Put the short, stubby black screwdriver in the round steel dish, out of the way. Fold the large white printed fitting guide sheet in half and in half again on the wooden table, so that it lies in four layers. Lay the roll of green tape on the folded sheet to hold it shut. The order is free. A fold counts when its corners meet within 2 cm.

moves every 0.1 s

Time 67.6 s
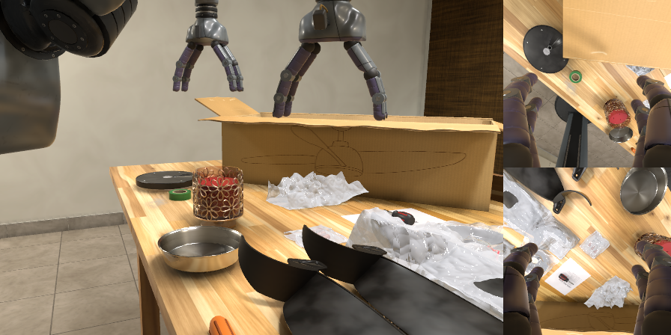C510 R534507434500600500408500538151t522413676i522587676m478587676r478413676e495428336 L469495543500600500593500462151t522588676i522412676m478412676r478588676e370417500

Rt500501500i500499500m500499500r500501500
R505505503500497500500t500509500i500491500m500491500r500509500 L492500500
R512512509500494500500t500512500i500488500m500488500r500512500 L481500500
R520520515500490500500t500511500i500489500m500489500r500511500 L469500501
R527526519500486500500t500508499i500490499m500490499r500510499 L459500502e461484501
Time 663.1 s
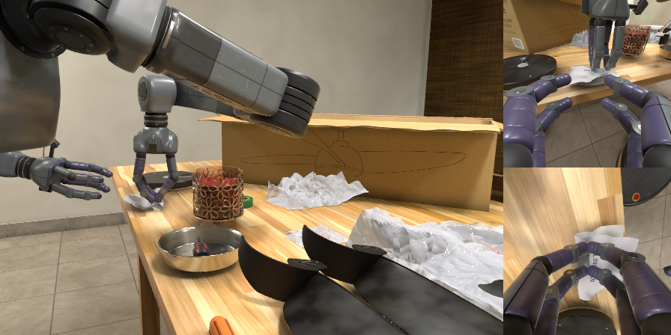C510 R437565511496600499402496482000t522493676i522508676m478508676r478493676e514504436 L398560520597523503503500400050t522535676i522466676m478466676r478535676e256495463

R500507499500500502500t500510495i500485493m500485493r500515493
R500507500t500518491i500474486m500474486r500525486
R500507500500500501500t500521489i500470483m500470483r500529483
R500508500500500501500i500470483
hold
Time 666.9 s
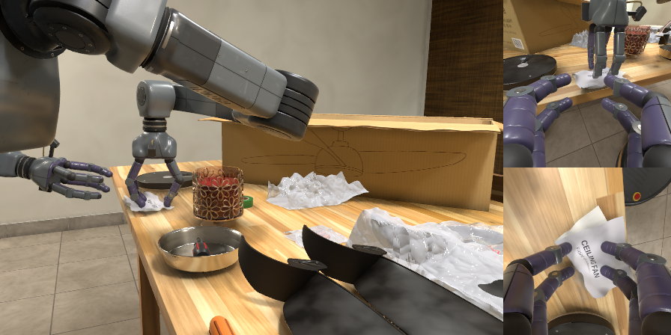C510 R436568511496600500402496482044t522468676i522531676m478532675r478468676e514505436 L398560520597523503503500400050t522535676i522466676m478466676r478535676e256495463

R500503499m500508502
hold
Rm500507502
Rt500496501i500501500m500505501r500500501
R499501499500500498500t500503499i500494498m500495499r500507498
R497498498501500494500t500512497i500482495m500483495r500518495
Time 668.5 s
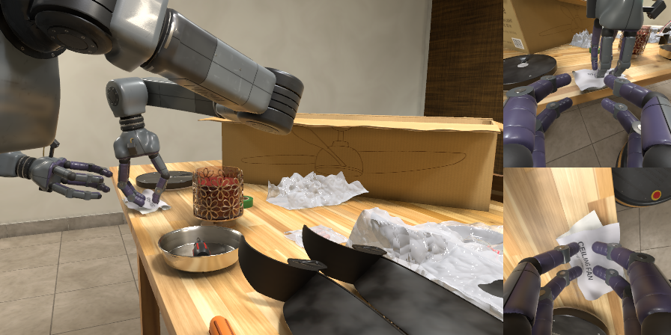C510 R432566509516599503403516483018t522481676i522517675m478518676r478482676e508504445 L398560520597523503503500400050t522535676i522466676m478466676r478535676e256495463

R497501499500500498500t500504500i500498500m500497500r500502500
R499503499t500506498i500492497m500491497r500509497
R500503500t500497502i500505503m500504503r500496503
R500503500t500501500i500499500m500498500r500502500
R500503500t500497502i500505503m500505502r500495502
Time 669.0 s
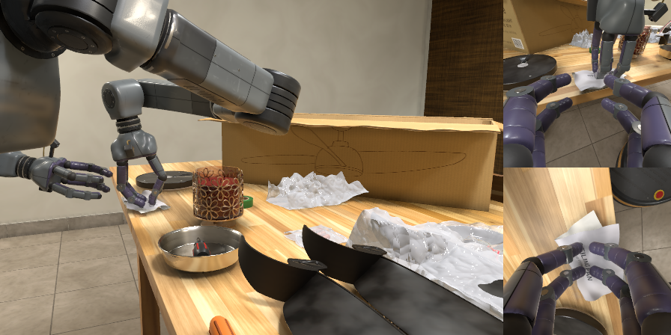C510 R431567509518598503403518483009t522485675i522513675m478513675r478487675e507504446 L398560520597523503503500400050t522535676i522466676m478466676r478535676e256495463

R500502500t500500501m500503501r500497501
R500502500
Rm500504501
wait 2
Ri500502500m500505502
hold
Ri500503500m500505502
Rm500505502
Ri500502501m500506502
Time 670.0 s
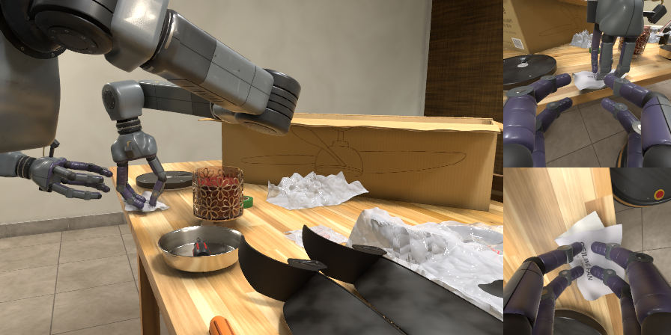C510 R432568509517598504403518483012t522485676i522516675m478514675r478485676e507504446 L398560520597523503503500400050t522535676i522466676m478466676r478535676e256495463

R501501499500499500500
R502501499500497500500
R502501500500497500500m500506502
R503502500500497500500i500501501m500505502
R503502499499497500500
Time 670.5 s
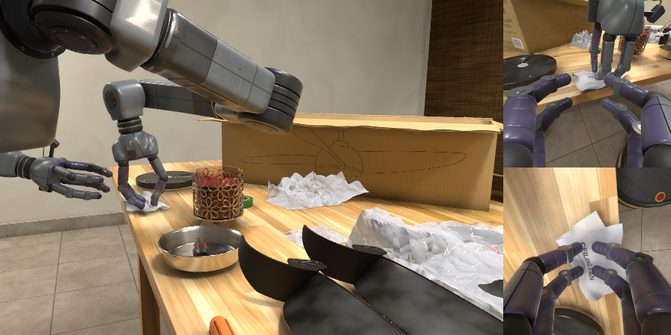C510 R432567509517598505404518478013t522485676i522517676m478517676r478485676e508504445 L398560520597523503503500400050t522535676i522466676m478466676r478535676e256495463

R504502499499497500500i500500501m500504502
R504502500500497500500
R504502500500497500500m500503502
R504502500500496500500i500499500
R504503500500496499500m500502501
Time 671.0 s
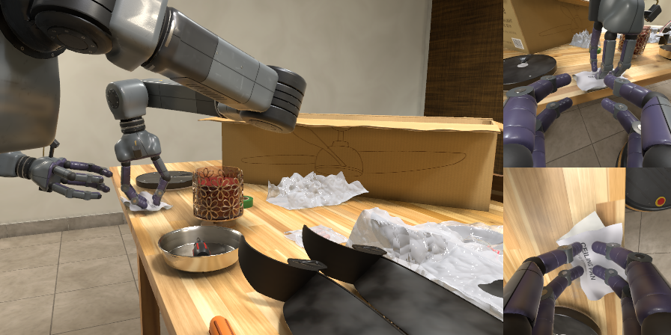C510 R434567509516599506406517472013t522485676i522517677m478518677r478485676e510503444 L398560520597523503503500400050t522535676i522466676m478466676r478535676e256495463

Ri500499499m500501501
Ri500499499
R502502499m500501501
Rm500501501
Rm500501500
R501502500
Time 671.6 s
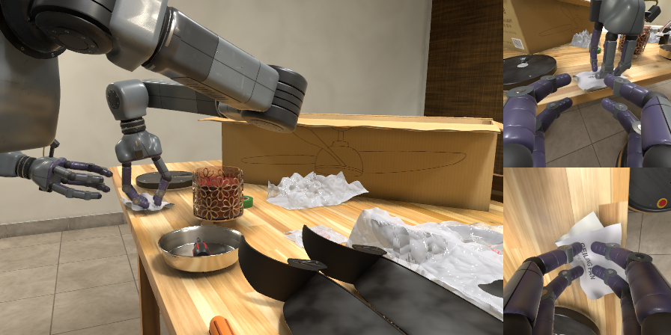C510 R434568509517598506406518471012t522485676i522515676m478517676r478485676e510503443 L398560520597523503503500400050t522535676i522466676m478466676r478535676e256495463

R501502500499500500500m500501500
R501499501498499503500m500500501
R501495502497498508500m500500501
R501492503497498510500
R501491503497498510500m500499499
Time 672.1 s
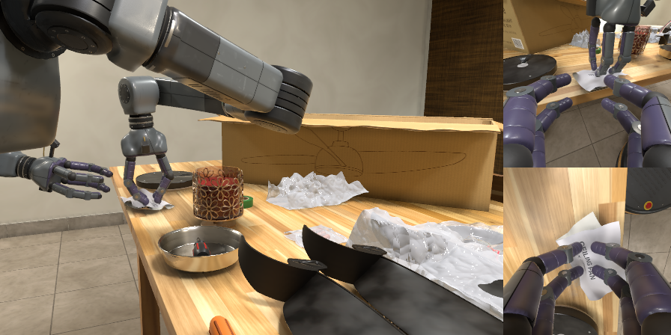C510 R434565509505600502405505468011t522485676i522515676m478517677r478484676e512503441 L398560520597523503503500400050t522535676i522466676m478466676r478535676e256495463

R500494502497484507500 L500500500
R500498501498465503500
R500499500500455501500
R500500500500452500500
R500500500500452500500
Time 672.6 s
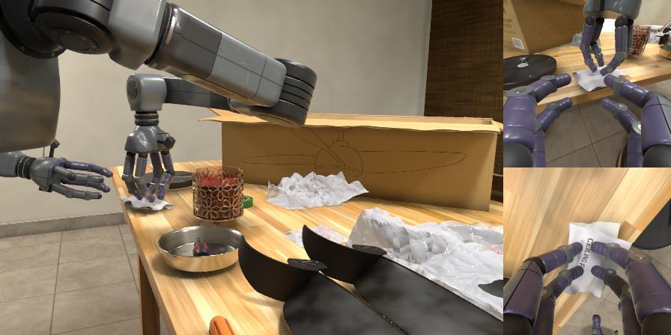C510 R434564510500600500451500413011t522485676i522515676m478516676r478484676e514500440 L398560520597523503503500400050t522535676i522466676m478466676r478535676e256495463

R500500500500452500500
R500500500500452500500
R500500500500452500500
R500500499500452500500
R501499500500452500500
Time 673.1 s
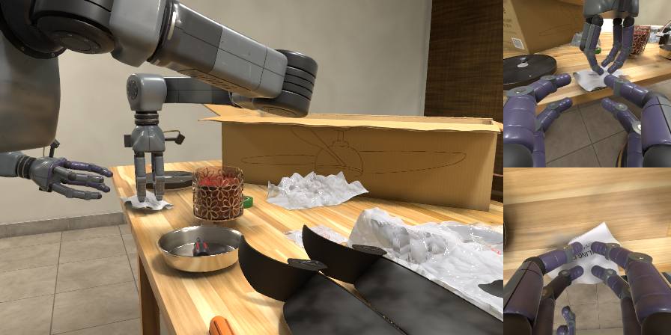C510 R434564510500600500540500408011t522485676i522515676m478516676r478484676e515496441 L398560520597523503503500400050t522535676i522466676m478466676r478535676e256495463

R500500500500453500500
R500500500500453500500
R500500500500452500500
R500500500500452500500
R500499500501452500500
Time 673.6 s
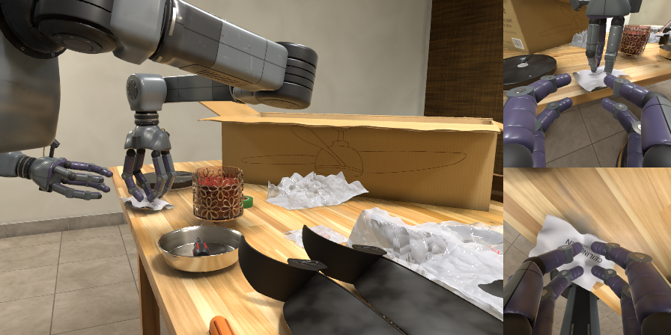C510 R434564510500600500597500477011t522485676i522515676m478516676r478484676e515492442 L398560520597523503503500400050t522535676i522466676m478466676r478535676e256495463

R500500500500452500500
R500500500500452500500
R500500500500453500500
R499501500501467498500
R497502501502487496500
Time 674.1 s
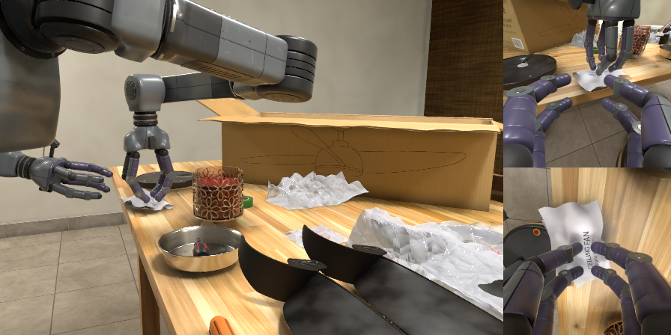C510 R433564510502600502586498550011t522485676i522515676m478516676r478484676e515489443 L398560520597523503503500400050t522535676i522466676m478466676r478535676e256495463

R495503502503498494500
R495504502504500494500e493495511
R496503501503500496500
R498503500501501498500
R500504500501500498500
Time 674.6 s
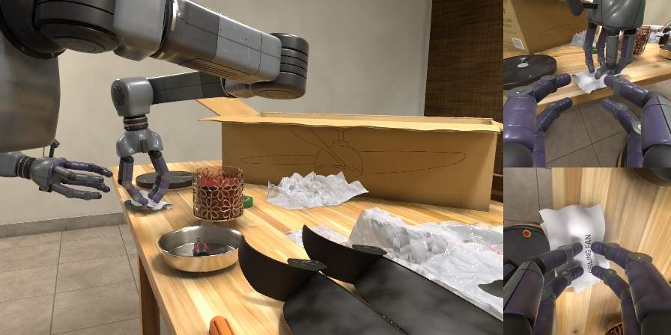C510 R432567511510599506586489550011t522485676i522515676m478516676r478484676e513488447 L398560520597523503503500400050t522535676i522466676m478466676r478535676e256495463

R500504500
R499503500501500499500
R500504500
R500503500500500499500
R501502500500500499500
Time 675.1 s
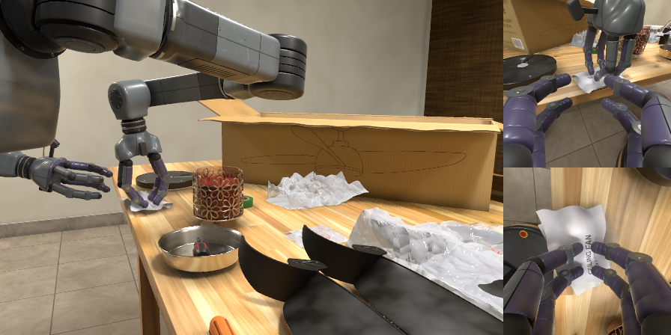C510 R432568511512599507585486550011t522485676i522515676m478516676r478485676e512488448 L398560520597523503503500400050t522535676i522466676m478466676r478535676e256495463

Rt501499500
Rt501498500
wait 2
Ri500501501
Rt500498501
hold
R501501500500505500500t499498501
R502501502500512500500
R503501503500515500500i500502500
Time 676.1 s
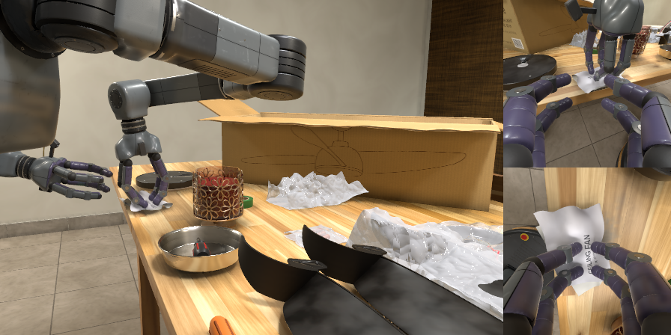C510 R432568511512599506589486543013t522484676i522515676m478516676r478484676e511489449 L398560520597523503503500400050t522535676i522466676m478466676r478535676e256495463

R503502503500516500500i500501500
R503502503500516500500
R503502503500516499500
R503502504500516499500
R503502504500516500500t501500500
